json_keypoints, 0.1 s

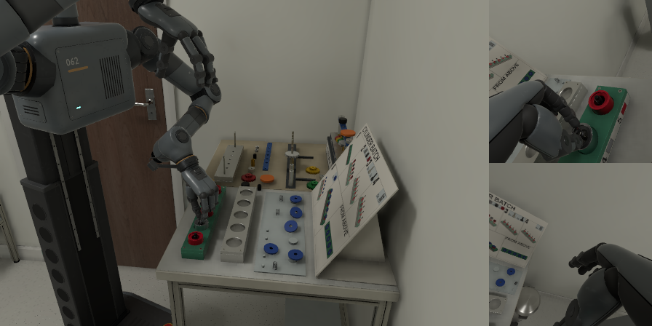R 468 -84 489, 0 0 -100, 100 0 0, 96, tips 17 -13 122, 29 106 123, 6 107 125, -18 107 121. L 401 43 64, 6 -3 -100, -97 25 -7, 1, tips 17 -33 124, 25 -59 125, 6 -44 69, -13 -41 61. Base. Camera 907 -680 645, -41 80 -43, 89 46 0
{"right": {"points": [468.5, -84.2, 608.6, 410.4, -84.2, 488.6, 526.4, -84.2, 488.6], "thumb": [16.8, -12.7, 121.9], "index": [29.1, 106.0, 123.5], "middle": [5.6, 107.0, 124.6], "ring": [-18.0, 106.8, 121.1]}, "left": {"points": [393.3, 46.1, 183.6, 390.7, 45.3, 63.1, 411.4, 40.0, 64.6], "thumb": [16.9, -33.4, 123.8], "index": [24.6, -59.0, 125.1], "middle": [5.6, -43.7, 69.1], "ring": [-13.3, -41.1, 61.3]}, "base": [0.0, 0.0, 0.000]}

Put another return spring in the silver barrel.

{"right": {"points": [468.2, -83.9, 608.6, 410.4, -84.0, 488.5, 526.4, -84.0, 488.8]}, "left": {"points": [393.6, 47.2, 191.5, 389.4, 46.8, 70.9, 413.3, 40.6, 72.7], "thumb": [17.4, -31.0, 123.8], "index": [24.6, -62.0, 125.1], "middle": [5.6, -43.7, 69.2], "ring": [-13.2, -41.2, 61.2]}, "base": [-0.2, 0.0, 0.000]}
